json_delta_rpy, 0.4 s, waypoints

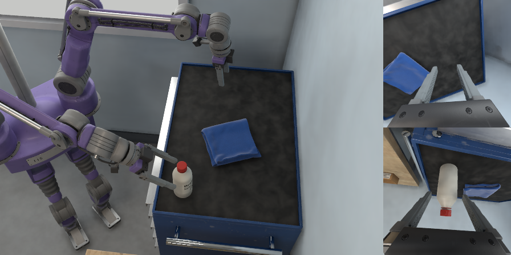R 561 207 108, 48 59 -64, -77 63 0, 80. L 379 569 151, -3 19 -98, -53 83 17, 50. Camera 1086 -127 1134, -48 38 -79, 62 78 0

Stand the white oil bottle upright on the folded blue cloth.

{"right": {"position": {"x": 31.0, "y": 36.4, "z": -39.8}, "rotation": {"roll": 0.0, "pitch": 0.0, "yaw": -0.1}}, "left": {"position": {"x": -0.4, "y": -0.1, "z": 0.1}}}
